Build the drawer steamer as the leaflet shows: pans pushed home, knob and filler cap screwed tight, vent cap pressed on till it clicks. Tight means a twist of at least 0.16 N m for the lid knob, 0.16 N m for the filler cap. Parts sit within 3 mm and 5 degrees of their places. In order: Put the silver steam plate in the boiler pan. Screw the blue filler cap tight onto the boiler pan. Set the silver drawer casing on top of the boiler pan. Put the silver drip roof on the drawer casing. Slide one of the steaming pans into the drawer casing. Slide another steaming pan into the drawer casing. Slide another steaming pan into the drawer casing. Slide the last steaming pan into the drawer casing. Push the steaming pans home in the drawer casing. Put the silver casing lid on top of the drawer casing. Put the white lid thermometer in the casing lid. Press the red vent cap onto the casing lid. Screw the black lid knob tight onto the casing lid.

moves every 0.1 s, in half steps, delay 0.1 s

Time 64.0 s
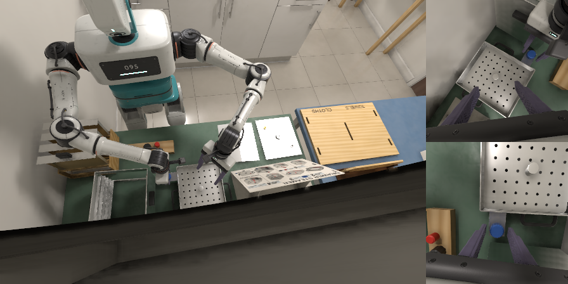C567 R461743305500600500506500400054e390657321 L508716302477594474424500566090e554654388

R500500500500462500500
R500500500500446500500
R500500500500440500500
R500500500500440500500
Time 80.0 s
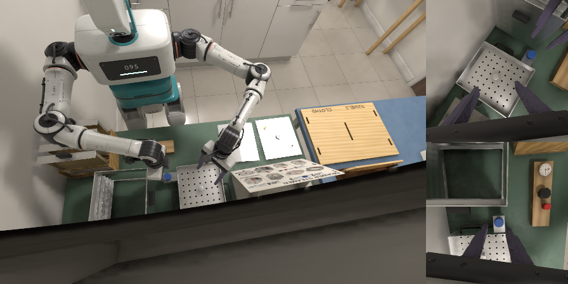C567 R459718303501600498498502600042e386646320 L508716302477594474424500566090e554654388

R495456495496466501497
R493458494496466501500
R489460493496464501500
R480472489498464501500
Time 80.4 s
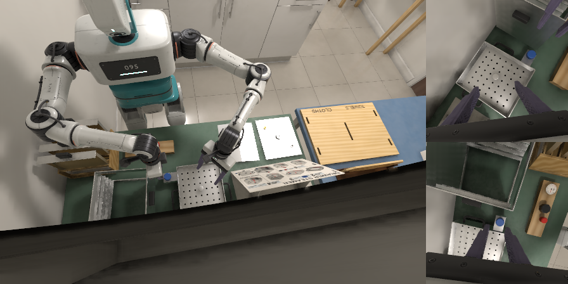C567 R458708302501600495470506595039e383641320 L508716302477594474424500566090e554654388

R471482485497466503496
R466490486497466503500
R465494483495466503500
R463494483495464505500
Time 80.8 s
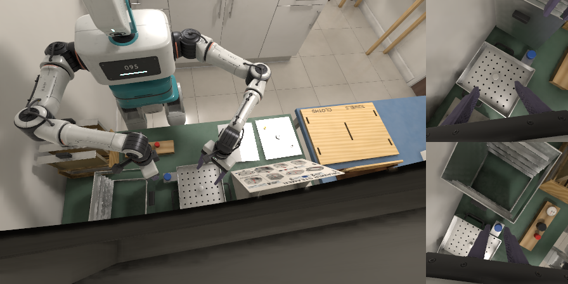C567 R449705298501600491443508582035e377640320 L508716302477594474424500566090e554654388

R463492483497464505497
R465492481497466505507
R465492483495466505500
R463494485495466503500
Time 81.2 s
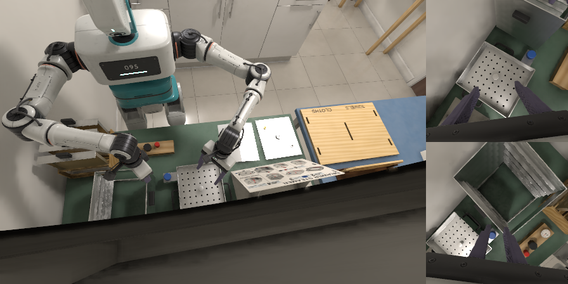C567 R441703294500599488422508563032e369639319 L508716302477594474424500566090e554654388

R463494483497466503497
R464492479497464505507
R466492477497464505505
R466492479497466505500
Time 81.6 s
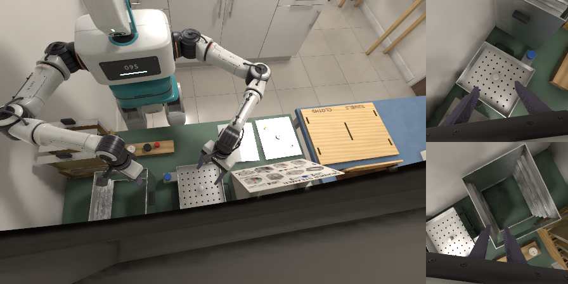C567 R434702290501599486409507542032e362639320 L508716302477594474424500566090e554654388

R467492484495468503500
R471494485495472503500
R476496488497476503500
R485498492500484502500
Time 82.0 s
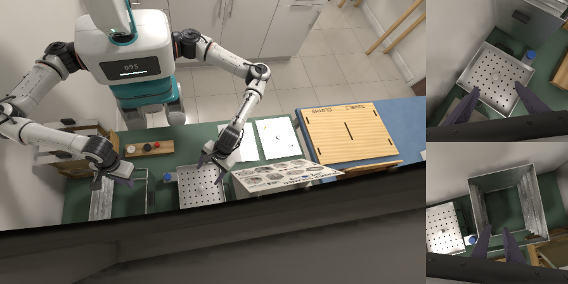C567 R428701287502599483402505520029e355639321 L508716302477594474424500566090e554654388

R493500494500490502500
R497500497
hold
hold
hold
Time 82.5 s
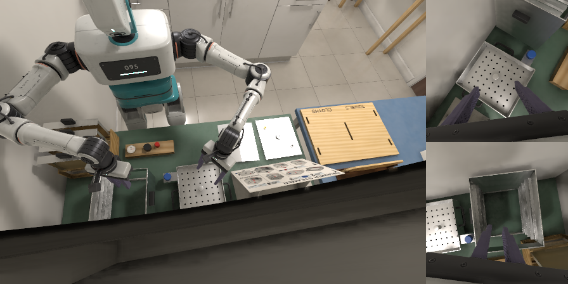C567 R427700286502599483401505516027e354639321 L508716302477594474424500566090e554654388

hold
Re499480504
Re501454511
Re504442516
Re508440516
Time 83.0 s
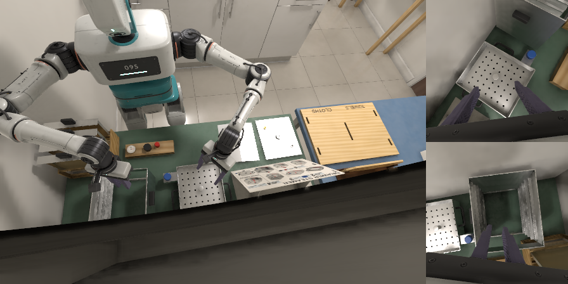C567 R427700286502598483401505516027e355631323 L508716302477594474424500566090e554655387

Re512440519
Re516442520
Re519444523
Re522446526
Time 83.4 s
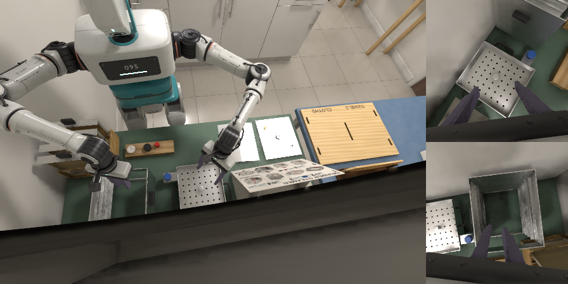C567 R427700286502599483401505516027e359618327 L508716302477594474424500566090e554654387

R500500502e526448527
Re530450528
Re534454529
Re526470521
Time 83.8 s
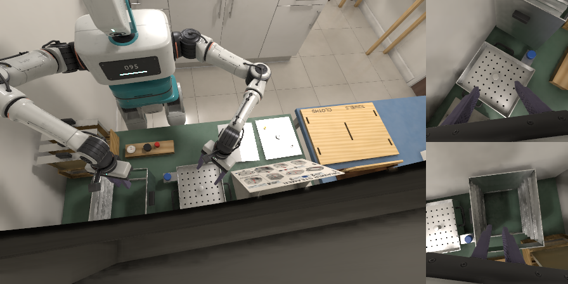C567 R427700286502599483401505516027e366607333 L508716302477594474424500566090e554654387

hold
hold
hold
R499500498 L492498498500498500503
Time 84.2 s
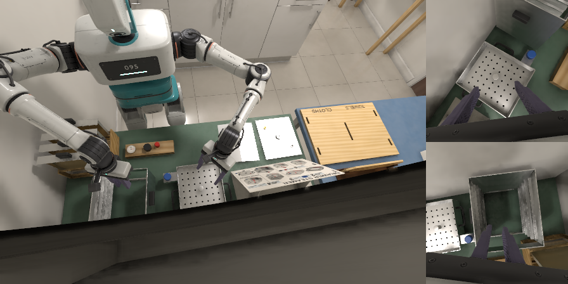C567 R427700286502599483401505516027e367605334 L508716302477594474424500566090e554654387

R495500495500498500500e489510493 L484498496500494500493
R490502489 L471496493500490500500
R485504484500496500500e480518489 L457494489502484499482
R481506479500494502500e475526484 L448492487502480499500
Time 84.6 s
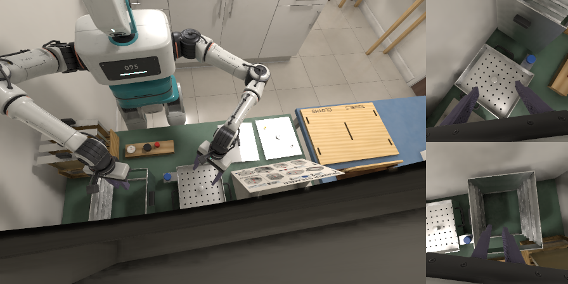C567 R424701284502599483401504513027e364608333 L501714300480594473418500558076e552654384

R476506473501494502500e474532481 L444492484502478499483
R476506471502492500500e474534481 L440492483502476500500
R475506469500492500500e473534483 L438494483502476500493
R473506469500492502500e475534484 L438494485502478499500
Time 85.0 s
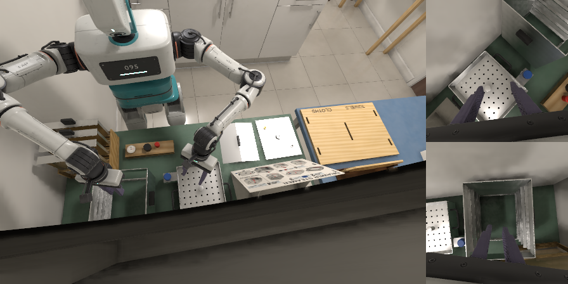C567 R420702278502599484400504508027e358615329 L489713297485595471410499544061e545652374

R473504469500492502500e479534486 L437494487502478499493
R473506467501492502500 L437492487502476500500
R471506466502492500500 L437492487502476500492
R471504468500492500500 L436490484502476500500
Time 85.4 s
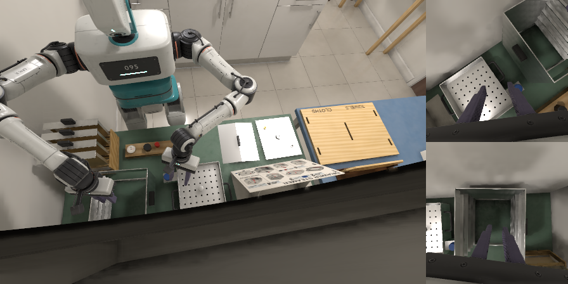C567 R413703271502599485400502502027e354622326 L475711294491595471404499527046e535650364

R471504468500492502500 L434490484502478500493
R473504469500492502500 L436492484502478499500e438484460
R475506469500492502500 L437494487502476499493
R474506471500492502500 L437492487502476500500
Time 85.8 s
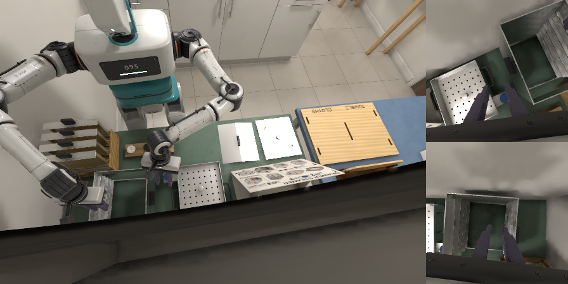C567 R406705263502599486400501495027e353624325 L458709290498596472400499506032e521647355

R473506475501492502500 L439492487502478500495
R479506478 L448494487502480499500
R485504484500496500500 L455496489502484500500
R492502492 L468496494500488500500
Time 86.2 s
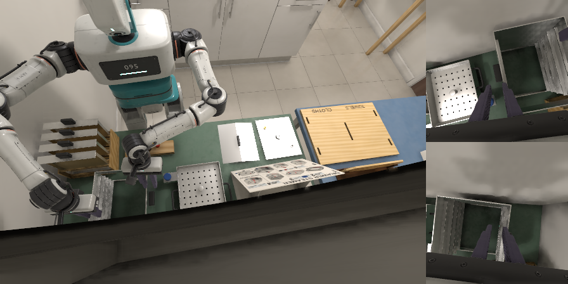C567 R402706259502599487400501491027e352627324 L448708288502597474400500493027e507646350

R495502495 L482496498500492500500
L492498498
R500500498 L498500500500500500503
R500500498500498500500 L500500500
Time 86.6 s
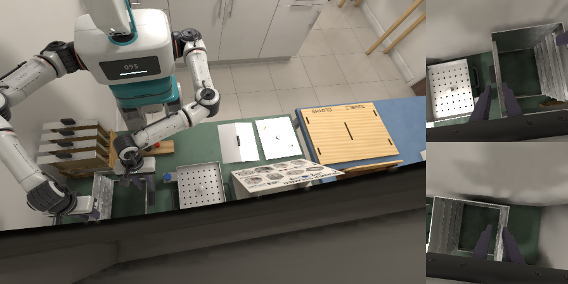C567 R402706258502599487400501491027e352628324 L446708287503597474401500489027e504646349

R500500500
L500500500498500500496
hold
hold
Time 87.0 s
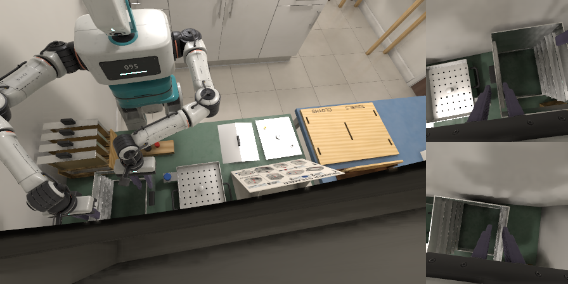C567 R402706258502599487401501490027e352628324 L446708287503596473401500489030e504646349

L500500500500500500505
hold
hold
Re505490503
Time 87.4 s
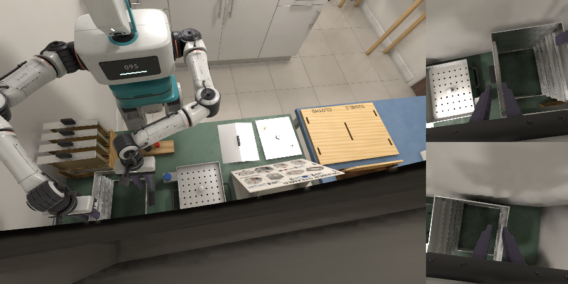C567 R402706258502599487401501490027e352628324 L446708287503596473401500489025e504646349

Re513478505 Le500494500
Re519472507
Re520472509
Re522474510
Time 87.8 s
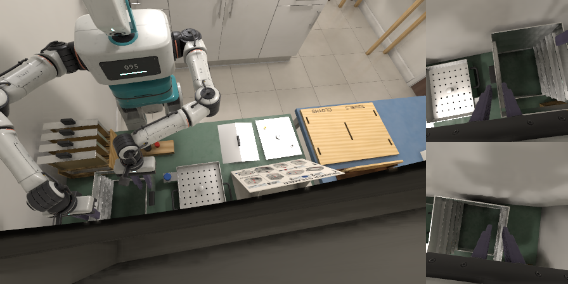C567 R402706258502599487401501490027e356622326 L446708287503596473401500489025e504645349

Re521476507
hold
hold
hold
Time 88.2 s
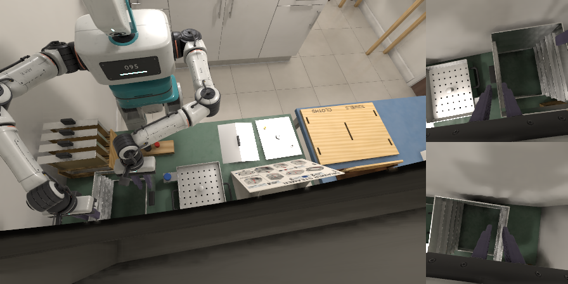C567 R402706258502599487401501490027e359619327 L446708287503596473401500489025e504645349

hold
R484508482504500501500e497528487 L499506504
R470518464506500501500e497556477 L500514508
R470528470506502501500 L498522510
R481530485506502501496e498544485 L497524512502502500503
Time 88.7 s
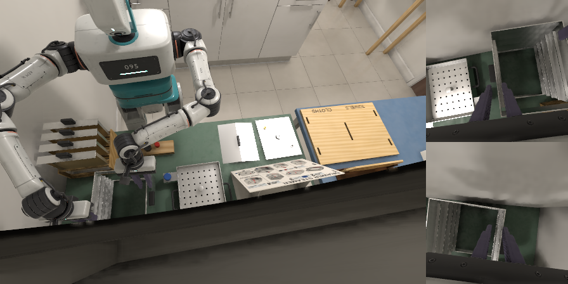C567 R397709253501599490400500490027e359628323 L445710288503596473401500489025e505647349

R491530494 L500526510
R494536499500500500492e487532493 L501532504500500500494
R500534500 L500534500
R500528500 L500526498
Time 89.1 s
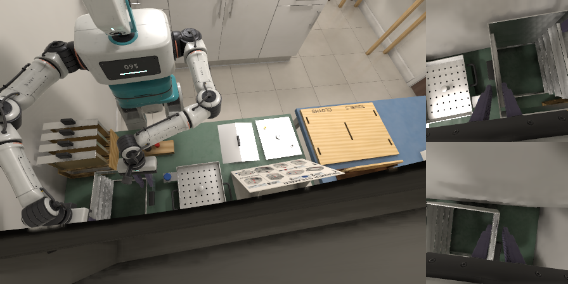C567 R395716252501600492400500491019e357635321 L445717290503596474401500490028e506650349

R502514500 L500514500
hold
hold
hold
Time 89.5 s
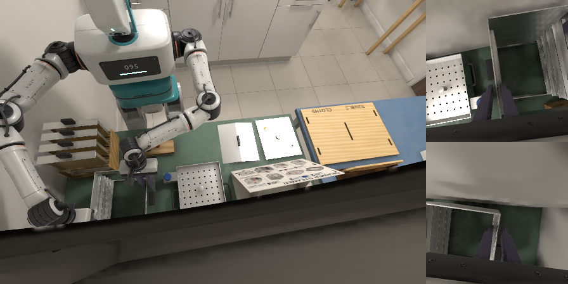C567 R396719252501600492400500491019e357636321 L445719290503596474401500490019e506651349

hold
hold
R500500500500500500481 L500500500500500500481
hold
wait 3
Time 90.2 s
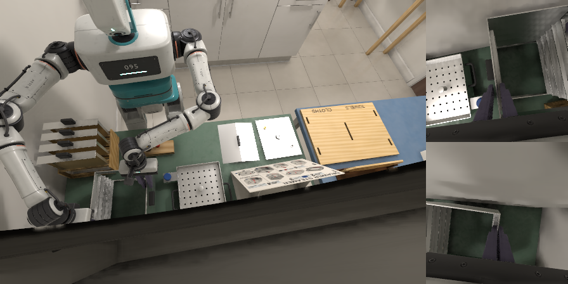C567 R396719252501600492400500490003e357636321 L445719290503596474401500490003e506651349

hold
hold
hold
R500496500e494508501 L500496500
R500492500 L498490500
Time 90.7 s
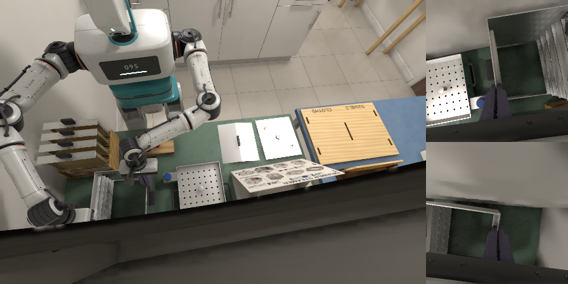C567 R396719252501600492400500490003e356637321 L445719290503597474400500490003e506651349

R504484501 L500482500
R508476502e498498500 L504476501
R512472503 L507472504
R513470505 L509470504
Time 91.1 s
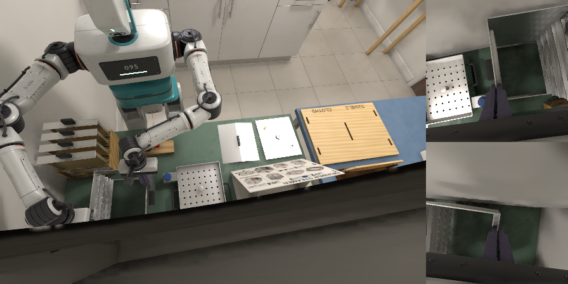C567 R397715252501600492400500490003e356637321 L446715290503597474401500490003e507649349

R513464505 L511464505
R517458508 L515458508
R518454511 L516452512e517470508
R520452511 L517450514
